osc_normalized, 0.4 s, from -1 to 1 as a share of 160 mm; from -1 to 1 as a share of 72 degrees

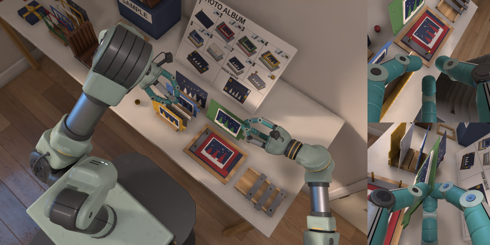R 519 -86 964, -4 96 -28, 98 -2 -18, 0, tips 0 -8 146, 6 4 145, -4 4 145. L 408 138 1035, 17 -72 -67, -38 -67 63, 19, tips 0 18 147, 15 -9 147, -15 -9 147. Base. Camera 84 -161 1802, 33 26 -91, 65 -76 2

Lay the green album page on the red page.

[-0.061, -0.068, -0.040, -0.015, 0.212, -0.020, 0.42, 0.000, 0.000, 0.000, 0.000, 0.000, 0.000, 0.000, 0.000, 0.000, 0.000, 0.000, 0.000, 0.000, 0.000, 0.000, 0.72, 0.000, 0.000, 0.000, 0.000, 0.000, 0.000, 0.000, 0.000, 0.000, 0.000, 0.000, 0.000]
